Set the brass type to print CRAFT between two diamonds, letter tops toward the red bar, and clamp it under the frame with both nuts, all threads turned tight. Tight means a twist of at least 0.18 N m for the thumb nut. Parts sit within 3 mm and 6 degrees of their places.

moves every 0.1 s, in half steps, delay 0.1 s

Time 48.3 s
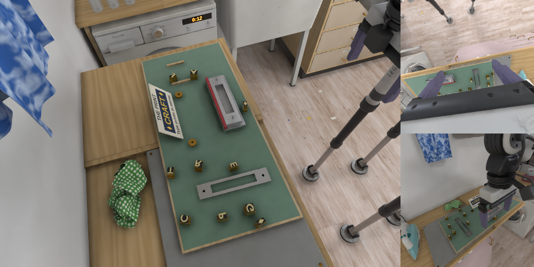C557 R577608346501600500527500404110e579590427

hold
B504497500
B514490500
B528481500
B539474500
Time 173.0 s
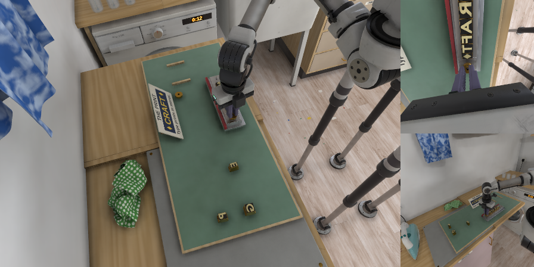C557 R511675376500600501585500553009e558602452

R500500500500384500500
R500502500500382500500
R501502502500382500500
R502500499500384500500
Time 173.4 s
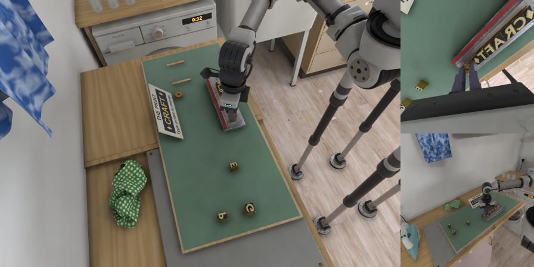C557 R511675376499600500518500598009e557608454

R500500500500384500500
R499500498500384500500
R499502498500384500500
R499502498500384500500e495532504
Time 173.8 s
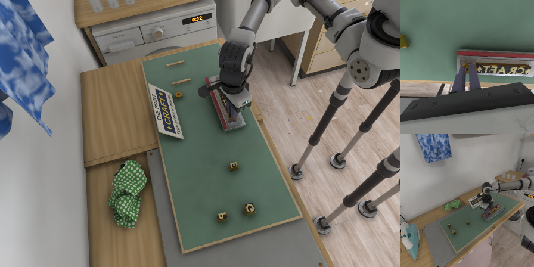C557 R511675376499600500440500580009e556613455

R500500500500382500500
R500500500500382500500
R503500501500384500500
R503500501500384500500
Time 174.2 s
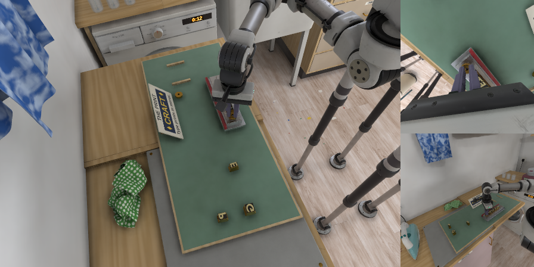C557 R511675376500600499400500509009e555619455

R500500500500384500500
R498500501500384500500
R498500501500384500500
R500500500500382500500
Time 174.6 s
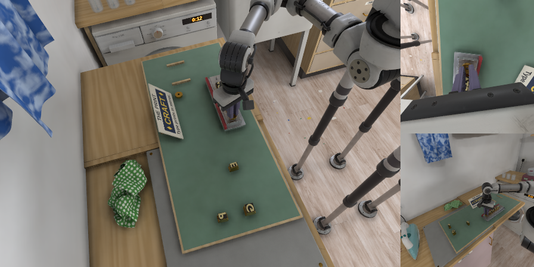C557 R512675376500600499426500433009e555623455

R500500500500382500500
R500500500500384500500
R500500500500384500500
R502500499502384499500
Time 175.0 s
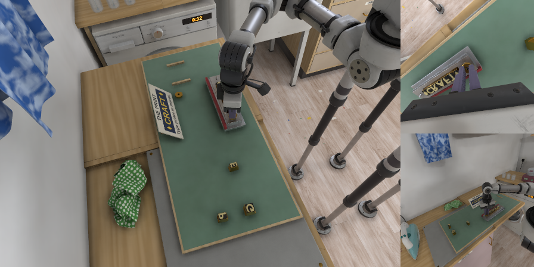C557 R512675376501600499499499400009e555626455

R500500500502384499500
R500502500500390500500
R500506500500428500500
R502510499
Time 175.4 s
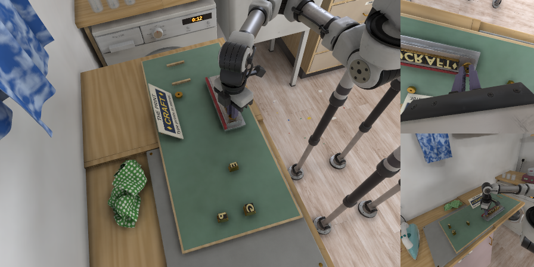C557 R512675376501600501572500431009e554629455

R502508499500496500500
hold
hold
R500508500500548500500e499506498
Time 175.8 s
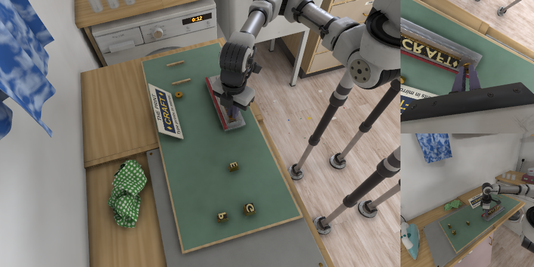C557 R512676376501600501580500440009e554629455

R500508500500594500500
R500508500500616500500
R500508500500618500500
R500508500500620500500
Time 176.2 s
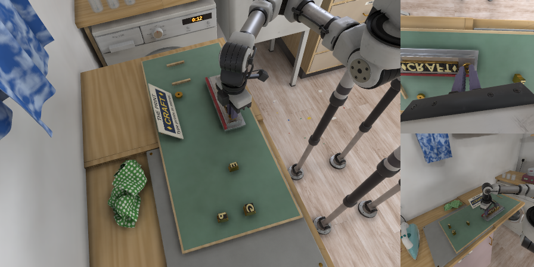C557 R512676376501600500541500409009e554629455

R500508500500622500500
R500508500500622500500
R499508498500620500500e501494502
R499508498500620500500
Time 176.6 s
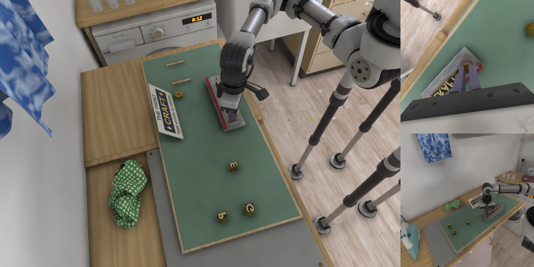C557 R512676376501600500460500408009e555625455

R500508500500620500500
R498508501500620500500
R498508501500620500500
R498508501500620500500
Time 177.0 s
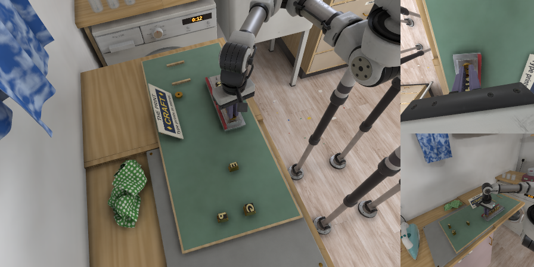C557 R512676376500600499405500468009e555623455

R498506501500620500500
R500506500500620500500
R500506500500620500500
R500506500500620500500
